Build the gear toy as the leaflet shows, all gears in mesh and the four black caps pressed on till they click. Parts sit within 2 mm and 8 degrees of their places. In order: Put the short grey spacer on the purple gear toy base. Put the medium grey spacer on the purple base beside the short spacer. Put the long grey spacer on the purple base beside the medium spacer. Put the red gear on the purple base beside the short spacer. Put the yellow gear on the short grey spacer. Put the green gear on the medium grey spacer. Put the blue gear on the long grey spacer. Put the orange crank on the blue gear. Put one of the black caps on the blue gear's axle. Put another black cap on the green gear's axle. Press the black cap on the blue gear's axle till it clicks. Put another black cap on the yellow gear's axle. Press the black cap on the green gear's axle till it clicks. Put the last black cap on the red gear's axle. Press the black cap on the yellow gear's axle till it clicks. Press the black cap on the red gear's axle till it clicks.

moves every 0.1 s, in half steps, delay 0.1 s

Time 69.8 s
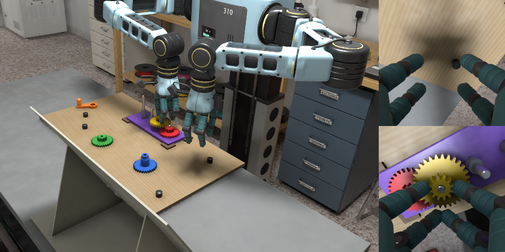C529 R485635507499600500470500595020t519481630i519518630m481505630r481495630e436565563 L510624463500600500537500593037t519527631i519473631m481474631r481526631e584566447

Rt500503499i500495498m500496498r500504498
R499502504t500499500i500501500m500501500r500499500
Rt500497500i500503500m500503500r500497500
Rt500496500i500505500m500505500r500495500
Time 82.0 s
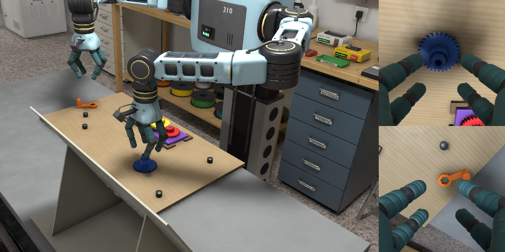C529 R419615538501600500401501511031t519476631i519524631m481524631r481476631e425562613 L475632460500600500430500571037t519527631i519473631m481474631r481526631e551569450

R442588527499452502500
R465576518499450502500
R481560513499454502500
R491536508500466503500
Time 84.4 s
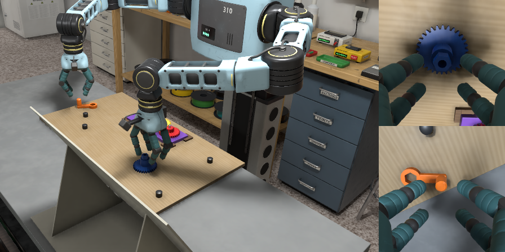C529 R409632542500600500404500473031t519476631i519524631m481524631r481476631e426568616 L478639461500600500430500571037t519527631i519473631m481474631r481526631e553572450

hold
hold
hold
Lt500495500i500505500m500505500r500494500
hold
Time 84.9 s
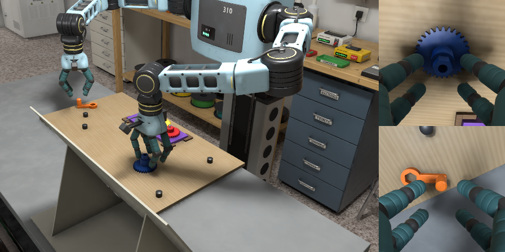C529 R409632542500600500404500473031t519476631i519524631m481524631r481476631e426568616 L478641461500600500430500571037t519527631i519473631m481474631r481526631e553573450

Lt500495500i500505500m500505500
Lt500495500i500505500m500505500r500494500
Lt500495500i500505500m500505500r500495500
Lt500495500i500505500m500505500r500494500
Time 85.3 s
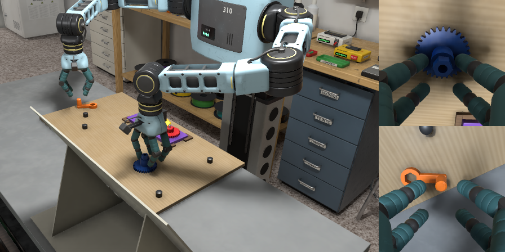C529 R409632542500600500404500473031t519476631i519524631m481524631r481476631e426568616 L478641461500600500430500571025t519520631i519479631m481479631r481520631e553573450

Lt499500500i500502500m500505500r500494500
Lt500501500i500500499m500505500r500494500
Lm500505500r500494500
Lm500505500r500494500
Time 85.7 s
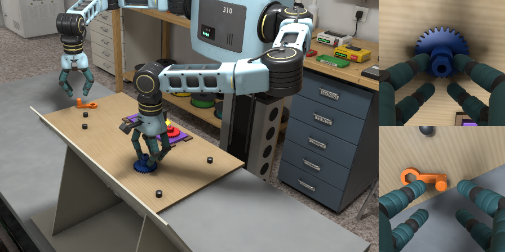C529 R409632542500600500404500473031t519476631i519524631m481524631r481476631e426568616 L478641461500600500430500571022t519519631i519481631m481485631r481513631e553573450

Lm500505500r500494500
Li500499500m500505500r500495500
Lm500505500
Lm500505500
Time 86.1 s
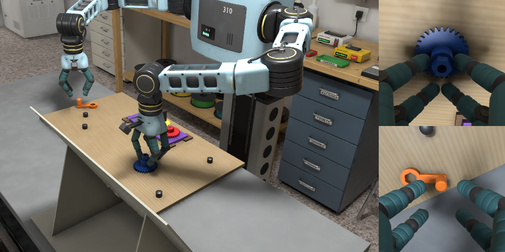C529 R409632542500600500404500473031t519476631i519524631m481524631r481476631e426568616 L478641461500600500430500571023t519519631i519480631m481491631r481506631e553573450

Lt500496499i500504499m500504498r500495498
Lt500495499i500504500m500504499r500498499
L502496501t500497500i500501500
L503490503t500498499i500504499m500507497r500493497
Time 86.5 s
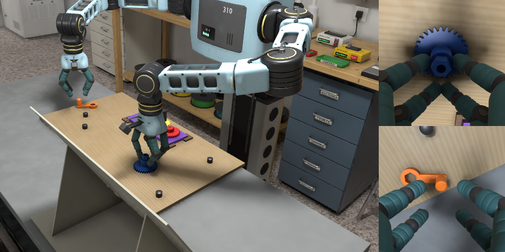C529 R409632542500600500404500473031t519476631i519524631m481524631r481476631e426568616 L478641461500600500430500571020t519517631i519481631m481493631r481506632e553573450

L501480511500492500500t500494498i500511497m500512495r500487494
L499472523500484500500t500491496i500515494m500515492r500483491
L495464540500478500500i500514495
L494458557500476500500i500514495m500516492
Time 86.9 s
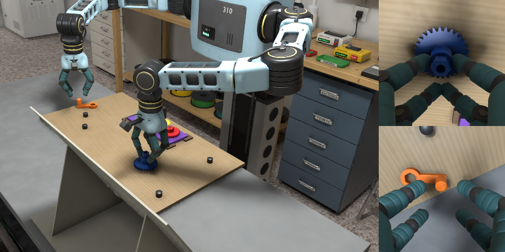C529 R409632542500600500404500473031t519476631i519524631m481524631r481476631e426568616 L478638462500600500428500569018t519516631i519482631m481494631r481505631e553572450

L491450578500476500500r500484492
L488444594500474500500
L486440608500474500500
L483440618500474500500
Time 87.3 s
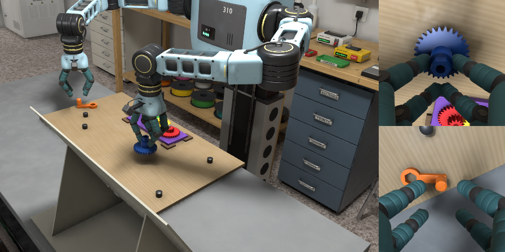C529 R409632542500600500404500473031t519476631i519524631m481524631r481476631e426568616 L476631473500600500419500559018t519516630i519482631m481494631r481505631e549570451

L482442623500474500500
L482442623500474500500
L479446623503474500500
L478452624503476500500
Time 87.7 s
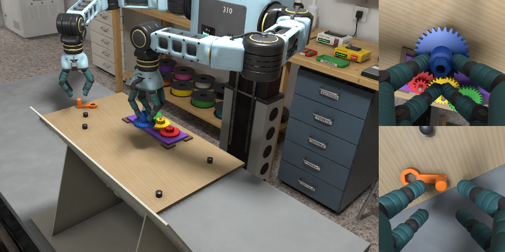C529 R409632542500600500404500473031t519476631i519524631m481524631r481476631e426568616 L473622492500600499411500546018t519516630i519482631m481494631r481505631e540566455

L477458626502476501500
L480464626500474500500
L484476614500474500500
L490490598502474501500
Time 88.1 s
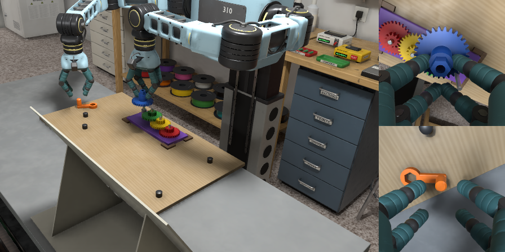C529 R409632542500600500404500473031t519476631i519524631m481524631r481476631e426568616 L469615511500600499406500534018t519516630i519482631m481494631r481505631e528563463

L495508569502474501500
L500520541502476501500e478504523
L502518520502482501500e492500509
Le496500505
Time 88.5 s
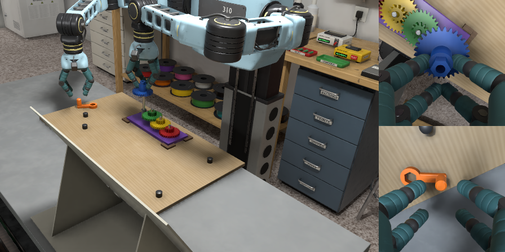C529 R409632542500600500404500473031t519476631i519524631m481524631r481476631e425568616 L467615524500600499402500520018t519516630i519482631m481494631r481505631e522563470

hold
hold
hold
hold
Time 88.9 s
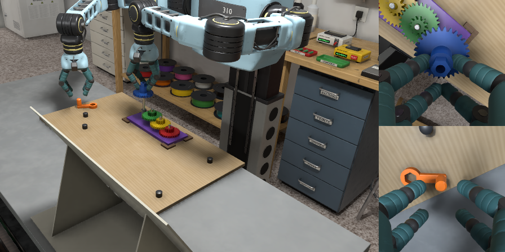C529 R409632542500600500404500473031t519476631i519524631m481524631r481476631e426568616 L467616525500600500401500515018t519516630i519482631m481494631r481505631e521562471

R501510511 L507502501501510498500
R499522520500502500500 L509504502500520497500t500493498i500513495m500514493r500485492
R499530520 L507504504t500494498i500512495r500485493
R501530514 L505504504500512497500m500513494
R502528507 L504504501i500512496r500486493
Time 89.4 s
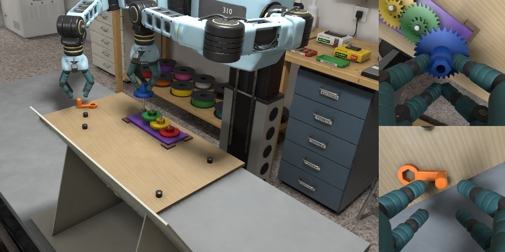C529 R409635544500600500404500473031t519476631i519524631m481524631r481476631e426569618 L468617526501600500403501522018t519516630i519482630m481494631r481505631e521563471

R503526503 L506506499i500511496
R503518500 L506506499
R503512500t500506500i500495500m500495500r500506500 L504508501
L504514501t500494498m500513494
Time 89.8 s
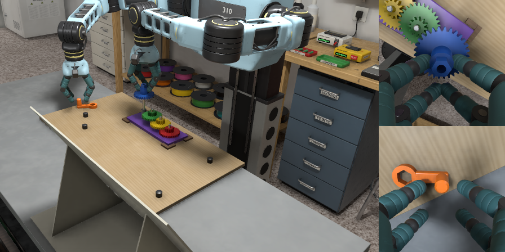C529 R408639545500600500404500474031t519476631i519523631m481524631r481476631e426570618 L468618526502600500403502525018t519516630i519483630m481494631r481505631e521563471

Rt500506500i500495500m500495500r500506500 L506522502
Rt500506500i500495500m500495500r500506500 L504530501
Rt500506500i500495500m500495500r500506500 L504534498
Rt500506500i500495500m500495500r500506500 L503534500
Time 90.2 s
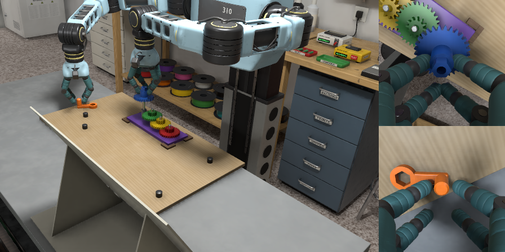C529 R408640545500600500404500474018t519484631i519518631m481518631r481483631e426571618 L468621526502600500403502525018t519517630i519483630m481494631r481505631e521565471

Rt500506500i500495500m500495500r500506500 L503532500
Rt500501500i500500499m500495500r500506500 L504528501
Rt500500499m500495500r500506500 L504526501
Rm500495500r500506500 L504520501
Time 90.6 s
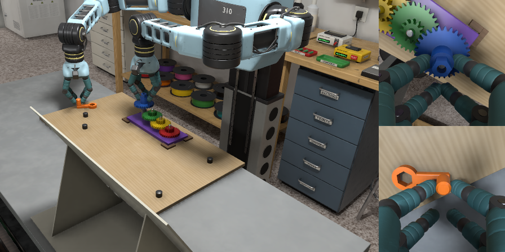C529 R408640545500600500404500474011t519488632i519516632m481512631r481490631e426571618 L468626526502600500403502525018t519517630i519483630m481494631r481505631e521567471

Rm500495500 L503516503t500495499i500508498m500510496r500490496
Ri500500501m500495500 L503510503t500498500i500503500m500503499r500497499
Rt500504499i500496499m500495498r500505497 Lt500501500i500499500m500499500r500501500
Ri500495498 Lt500503500i500497500m500497500r500503500
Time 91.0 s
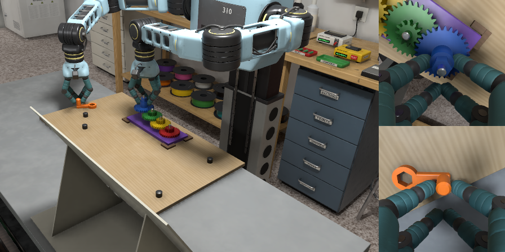C529 R408640545500600500404500474013t519487631i519517631m481508632r481494632e426571618 L468629526502600500403502525019t519517631i519482631m481493632r481505632e521568471

Rt500505499i500494498m500495497r500507497 Lt500505499i500495499m500495499r500505499
Lt500513500i500487500m500481499r500520499
Lt500508500i500491500
Ri500494498 Lt499503501i500497501m500487500
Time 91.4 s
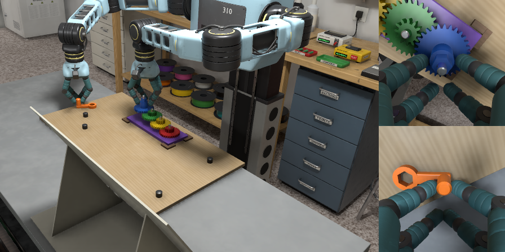C529 R408640545500600500404500474010t519489631i519516631m481508631r481495631e426571618 L468630526502600500403502525032t519524630i519476630m481486631r481513632e521569471

Rt500504498m500494497
Ri500493498r500507497
Lt500499500i500501500
hold
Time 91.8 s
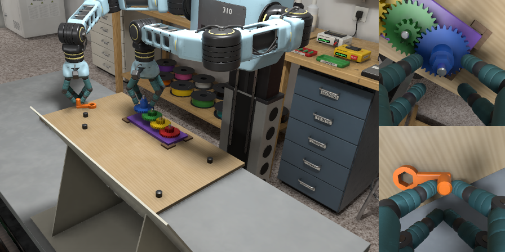C529 R408640545500600500404500474010t519490631i519516631m481508631r481495631e426571618 L468630526502600500403502524038t518527631i519473631m481474631r481527631e521569471

hold
R503496500m500493497r500507496 L504492501
R506490499500502500500t500505498i500492497r500508496 L504482501
R515480497500514500500m500492497 L504468501
R525472495500526500500e498486499 L503454500t500499500i500501500m500501500
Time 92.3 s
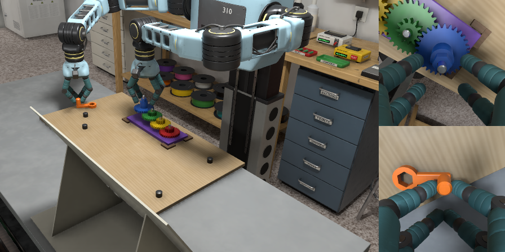C529 R409639545500600500403500474010t519490631i519516631m481508631r481496631e426571618 L468628526502600500403502524037t518527631i519473631m481474631r481527631e521568471

R543462492500536500500 L505438488t500496499i500506499m500506499r500494499
R560452487500542500500i500492497r500508496 L507428469t500497500i500503500m500503500r500497500
R579444482500544500500t500506498i500491497m500491496r500509496 L514440436t500496499i500505499m500505499r500495499
R593440478500546500500i500490496m500490495r500510495 L522458404t500500501i500499500m500499500r500500501
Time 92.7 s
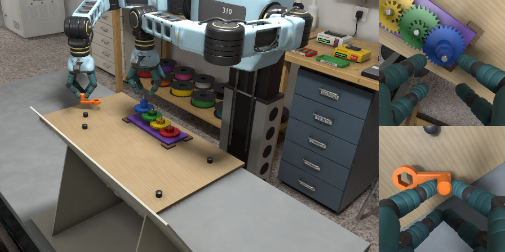C529 R415633543500600500400500493010t519490631i519516631m481508631r481496631e426568619 L468619524502600500403502524031t518524631i519477631m481477631r481524631e522564470

R608440472500544500500t500507497i500489496m500489495r500511495 L528482381t500501500i500499500m500499500
R618444470500544500500 L531498370
R625442468501544498500 L531512368499500502500
R628442471501544498500r500511494 L528522368
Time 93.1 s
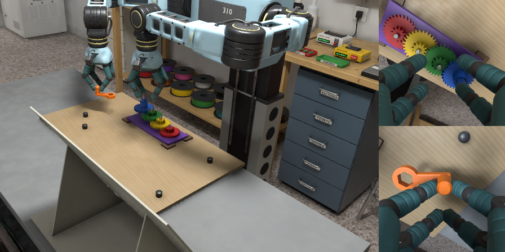C529 R431624539499600500402499518009t519490631i519515631m481507631r481496631e425566616 L472616506501600501403501525031t518524631i519477631m481477631r481524632e531563461

R629446472501544498500e492474434 L527526367
R627454472501544498500 L527526367
R618472473500546497500 L527528367
R603490476500546497500 L527532367
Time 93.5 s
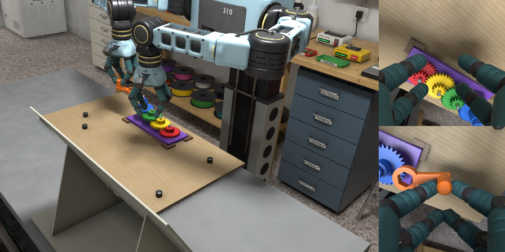C529 R451616534499600500409499541009t519490631i519515631m481507631r481496631e424563607 L476620485501600500403501525031t518524631i519477631m481477631r481524632e544565453

R575508484498544499500 L528536368
R546518491500542500500 L527538369
R523516498500530500500 L527540372
R510510500 L526542374
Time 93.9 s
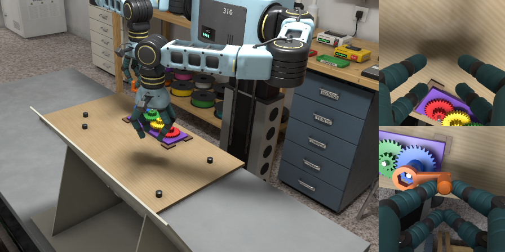C529 R462617532499600500421499561009t519490631i519515631m481507631r481496631e424562598 L480625463501600501403501525031t518524631i519477631m481477631r481524632e554567449

R504504501 L526542374
L526542374499500502500
L523540387
L521536406
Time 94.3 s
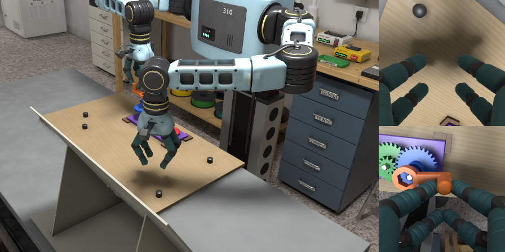C529 R463618532500600500424500565009t519490631i519515631m481507631r481496631e424562597 L483632443501600501403501525032t518524631i519476631m481477631r481524632e559570448

L516526427
L512518448
L508510468
hold
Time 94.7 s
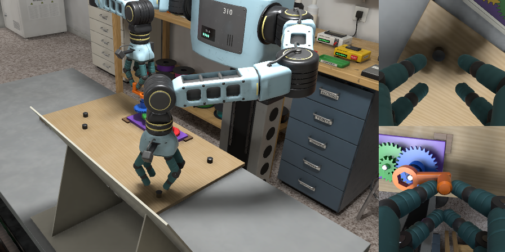C529 R463618531500600500424500565009t519490631i519515631m481507631r481496631e424562597 L486637431501600501403500525031t518524631i519476631m481477631r481524632e560572448

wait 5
L500498503
R500500503
L497498503
hold
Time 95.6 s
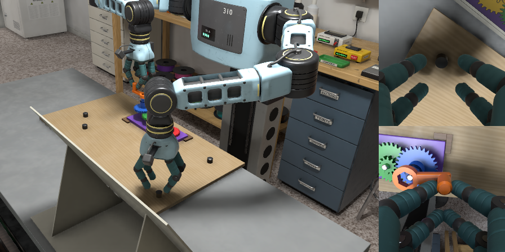C529 R463618531500600500424500565009t519490631i519515631m481507631r481496631e424562597 L486637430500600500403500525032t518524631i519476631m481477631r481524632e560572448

L500498503
hold
hold
R499500504499502502500
R499502507499504502500
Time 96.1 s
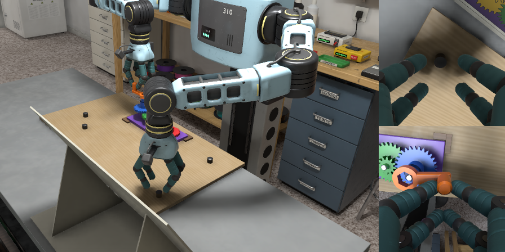C529 R463618532500600500424500565009t519490631i519515631m481507631r481496631e424562597 L486637430500600500403500525032t518524631i519476631m481477631r481524632e560572448

hold
hold
hold
hold
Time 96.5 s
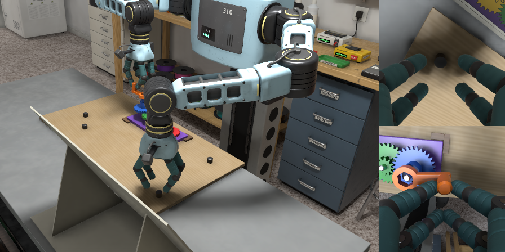C529 R463619532499600500425499566009t519490631i519515631m481507631r481496631e424562598 L486637430500600500403500525032t518524631i519476631m481477631r481524632e560572448

R500498503499500502500
R500500503
R499502504
R500504503
R502506504
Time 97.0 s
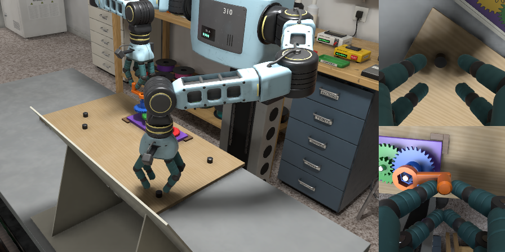C529 R462619532498600499425499566009t519490631i519515631m481507631r481496631e424563598 L486637430500600500403500525032t518524631i519476631m481477631r481524632e560572448

R503506503
R503508503
R502508501
hold
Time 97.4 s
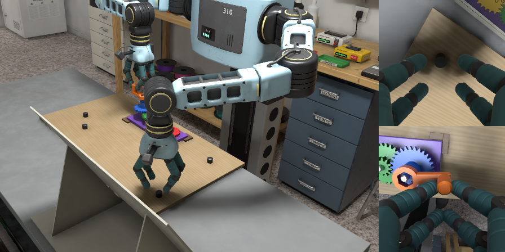C529 R463620533499600499425499566009t519490631i519515631m481507631r481496631e424563598 L486637430500600500403500525032t518524631i519476631m481477631r481524632e560572448

hold
hold
hold
R502502504500502500500t500505498i500490497m500490496r500510496 L505508512
R503504505500504500500i500491497m500491496r500509496 L511518522
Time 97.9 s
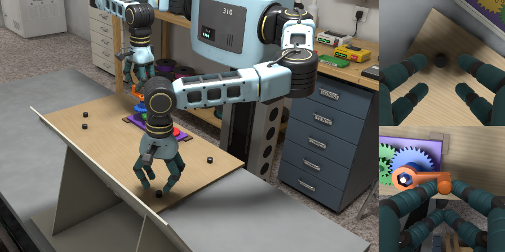C529 R463621533499600499425499566009t519490630i519516631m481507631r481496631e424563598 L486637430500600500403500525032t518524631i519476631m481477631r481524632e560572448

R505508504500510500500t500504498i500492497m500492496r500508496 L511524522
R506512505500514500500i500492498m500492497 L509524515
R505510504500512500500t500504499i500493498m500493497 L506522505
R503508503500508500500t500503499i500495498m500495498r500506497 L503520500
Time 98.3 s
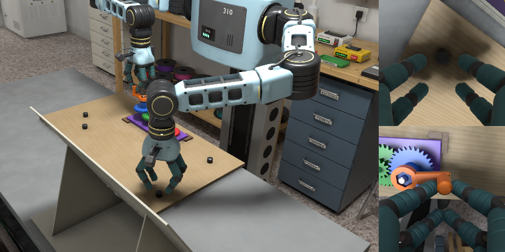C529 R463622533499600499428499569009t519490630i519516631m481508631r481496631e424564598 L487640433500600500403500525032t518524631i519476631m481477631r481524632e561574448

Rt500501499i500498499m500498499r500502499 L501514498
Rt500499500i500501500m500501500r500499500 L500510500
R500500503499502502500t500497500i500503500m500503500r500497500
Rt500495500i500505500m500505500r500495500 L500502503
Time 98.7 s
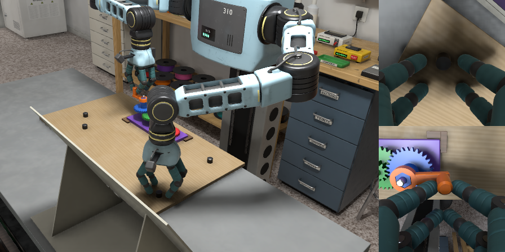C529 R463623533499600500430499572011t519489630i519517631m481509631r481495631e424564598 L487643432500600500403500524032t518524631i519476631m481477631r481524632e561575448

Rt500487500i500512500m500514500r500482500 Lr500500499
R502500501500500500500t500490500i500508500 Lt500495500i500504500m500504500r500494499
Ri500502500 L500500503
Li500504500m500504500r500495500
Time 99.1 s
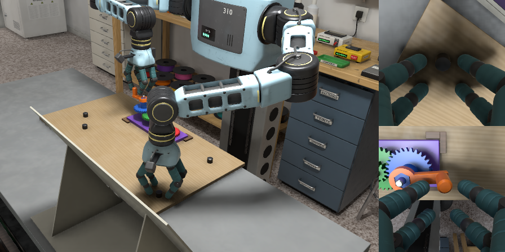C529 R463623533498600499431499572031t519478631i519526631m481519631r481482631e424564598 L487644432500600500403500525030t518523631i519477631m481477631r481523631e561575448

Lt500495500i500504500m500504500r500496500
Li500504500m500504500r500496500
Lt500495500i500504500m500504500r500496500
Lt500495500i500504500m500504500r500496500
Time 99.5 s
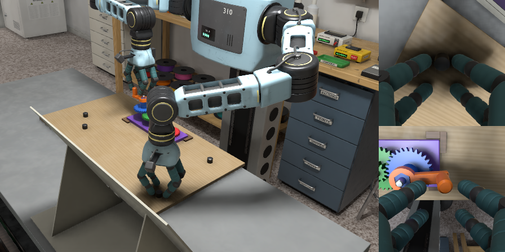C529 R463623533498600499431499572031t519477631i519524631m481523631r481476631e424564598 L487644433500600500403500525019t518517631i519482631m481482631r481517631e561575448

Lt500495500i500504500m500504500r500496500
Lt501500500i500499500m500504500r500496500
Lt500501500m500504500r500496500
Lm500504500r500496500
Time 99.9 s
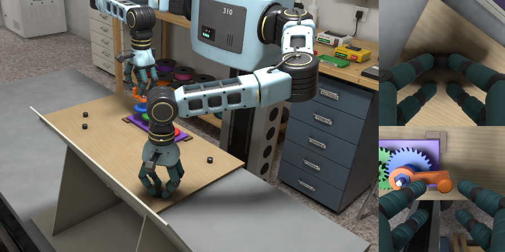C529 R463623533498600499431499572031t519477631i519524631m481523631r481476631e424564598 L487644433500600500403500525014t519514631i519484631m481487631r481512631e561575448

Lm500504500r500496500
Lm500504500r500496500
Lm500504500r500496500
Lm500504500
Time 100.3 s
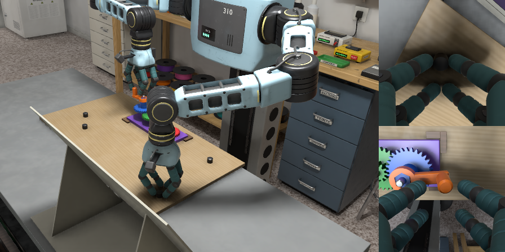C529 R463623533498600499431499572031t519477631i519524631m481523631r481476631e424564598 L487644433500600500403500525015t519514631i519483631m481492631r481507631e561575448

Lt500498499i500503499m500502499r500497499
Lt500495498i500507498m500506497r500494497
R500498503
R503492503 L502496504t500496499e497492500
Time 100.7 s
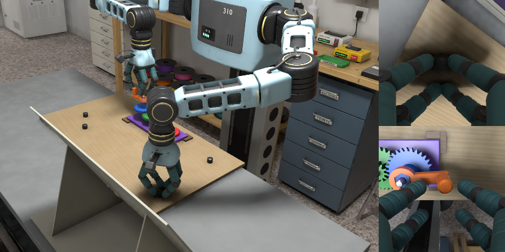C529 R463623533498600499431499572031t519477631i519524631m481523631r481476631e424564598 L487644433500600500403500525012t519513630i519485630m481493631r481506631e561575448

R503484503 L501490506t500497499i500504499m500504498r500496498
R502470501500502500500 L499482514499502502500
R496460502500506500500 L497476526t500498500
R484448500500508500500 L493474546500504500500
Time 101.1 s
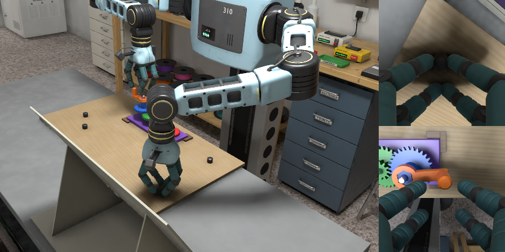C529 R463620533498600499431499573031t519477631i519524631m481523631r481476631e424563598 L487642434500600500403500525012t519513630i519484631m481493630r481506631e561574448

R466448498500510500500 L488474565500504500500
R435464494501510498500 L483468587500504500500
R410488490501510498500 L479462604500504500500
R392516486500510500500 L476458617500506500500
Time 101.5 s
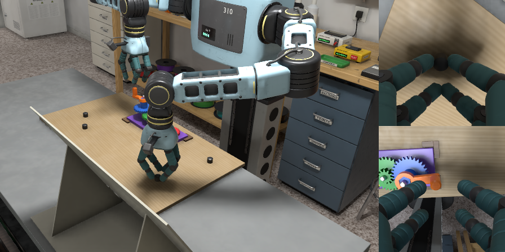C529 R457613532499600500435500576031t519477631i519524631m481523631r481476631e424561600 L485638444500600499404500527013t519513631i519485631m481493630r481506631e561572448

R389536484500510500500 L477458626
R390550482500510500500 L474458632501506498500
R395560483500510500500 L472460638
R399570487499508502500 L471460639501504498500t500496498i500505498m500505498r500495498
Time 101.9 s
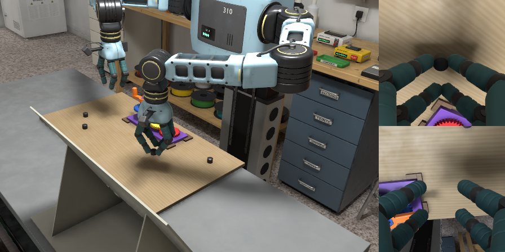C529 R440618529500600500439500579031t519477631i519524631m481523631r481476631e424563604 L481631463500600499405500530012t519513631i519485631m481493630r481506631e557570449

R405574489499508502500 L471462639503504500500i500506498m500506498r500494498
R418574492499508502500e499520492 L474464642503506500500e430484528
R433570494499510502500 L478464643502506501500
R454560496499510502500 L478464643500506500500
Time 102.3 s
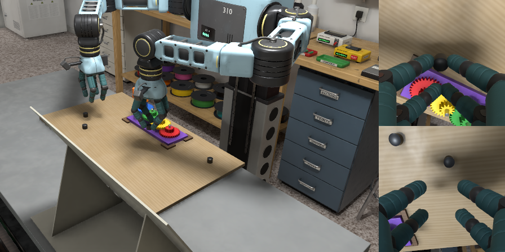C529 R425630527501600500443500582031t519477631i519524631m481523631r481476631e424567604 L476626485500600500405500532012t519512630i519485631m481493631r481506631e547568452

R470548499499510502500 L478462643
R486530499 L475466637502504501500m500505498r500495498
L476472630502504501500r500494497
L480482616503506500500
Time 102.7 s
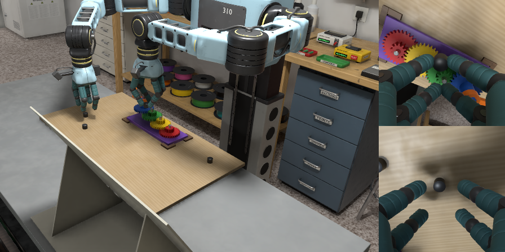C529 R420637527501600500447500585031t519477631i519524631m481523631r481476631e424570602 L471620507500600499406500534012t519512630i519485631m481493631r481506631e533565459

L486488599
L492498573502506501500
L495504550t500498500i500504499m500504499r500496499
R503498500 L500506528
